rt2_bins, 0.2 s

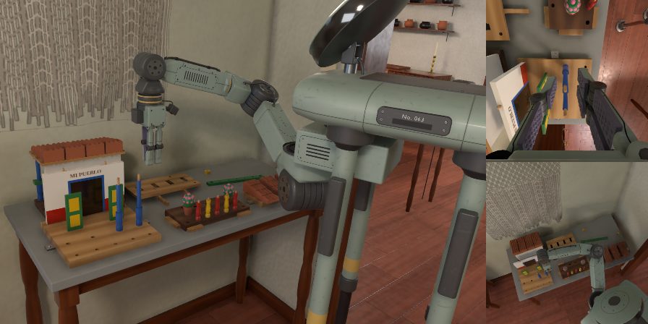R 648 104 206, -1 0 -100, -94 34 1, 29. Base. Camera -108 941 590, 45 -83 -33, -86 -50 7

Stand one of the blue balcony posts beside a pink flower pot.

0 135 143 120 128 128 128 193 128 128 128
